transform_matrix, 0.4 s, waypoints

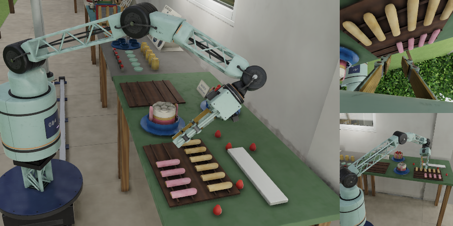R 849 -296 99, -65 -40 -65, 23 -92 33, 42. Base. Camera 1003 -1291 743, -17 86 -47, 97 23 7
matrix: 0.726 0.232 -0.648 0.849 -0.062 -0.915 -0.398 -0.296 -0.685 0.328 -0.650 0.099; gripper: 0.042
base: 0.000 0.000 0.000

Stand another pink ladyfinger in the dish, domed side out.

matrix: 0.555 0.501 -0.664 0.855 0.284 -0.864 -0.415 -0.324 -0.782 0.041 -0.622 0.076; gripper: 0.041
